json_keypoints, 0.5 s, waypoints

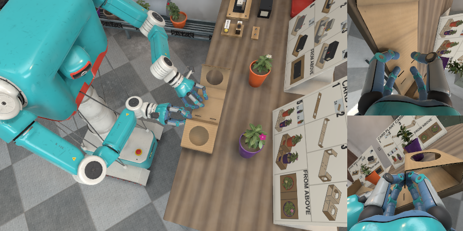R 527 -62 73, 100 -1 0, 0 -17 -99, 0, tips 0 -7 122, 7 0 123, 0 7 123, -8 0 123. L 552 45 27, 75 -17 -64, 60 59 54, 36, tips 0 25 123, 25 0 123, 0 -25 123, -25 0 123. Base. Camera 647 -459 883, -19 43 -88, 96 26 -8
{"right": {"points": [407.1, -61.4, 72.9, 527.1, -60.8, 83.0, 527.1, -64.1, 63.3], "thumb": [0.0, -6.7, 122.0], "index": [7.0, 0.0, 123.0], "middle": [0.0, 6.7, 122.9], "ring": [-7.7, 0.0, 122.6]}, "left": {"points": [462.7, 65.4, 104.1, 569.4, 62.0, 42.3, 535.6, 28.5, 11.7], "thumb": [0.0, 25.2, 123.4], "index": [24.5, 0.0, 123.2], "middle": [0.0, -24.7, 123.2], "ring": [-24.9, 0.0, 123.3]}, "base": [0.0, 0.0, 0.000]}

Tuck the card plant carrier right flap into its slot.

{"right": {"points": [407.1, -56.9, 50.5, 527.1, -52.8, 59.4, 527.1, -62.1, 41.7], "thumb": [0.0, 22.9, 95.7], "index": [-33.3, 0.0, 78.4], "middle": [0.0, -32.7, 78.5], "ring": [30.7, 0.0, 80.2]}, "left": {"points": [463.1, 66.0, 100.1, 571.2, 64.6, 39.5, 534.1, 27.8, 6.0], "thumb": [0.0, 25.6, 123.0], "index": [32.5, 0.0, 125.5], "middle": [0.0, -30.7, 125.1], "ring": [-25.0, 0.0, 123.3]}, "base": [0.1, -0.1, 0.000]}
